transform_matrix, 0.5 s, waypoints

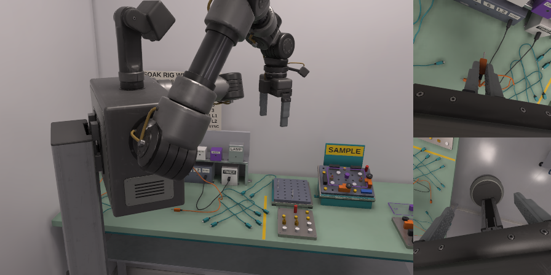R 457 -29 558, 0 0 -100, 0 -100 0, 110. L 373 561 243, 10 30 -95, 92 -38 -3, 12. Base. Camera -119 -993 883, 33 88 -33, 94 -35 0
right matrix: 1.000 0.000 0.000 0.457 0.000 -1.000 0.001 -0.029 0.000 -0.001 -1.000 0.558; gripper: 0.110
left matrix: 0.369 0.924 0.095 0.373 0.874 -0.380 0.301 0.561 0.315 -0.028 -0.949 0.243; gripper: 0.012
base: 0.000 0.000 0.000

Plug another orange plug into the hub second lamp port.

left matrix: 0.408 0.880 0.242 0.413 0.749 -0.475 0.462 0.610 0.522 -0.007 -0.853 0.123; gripper: 0.000
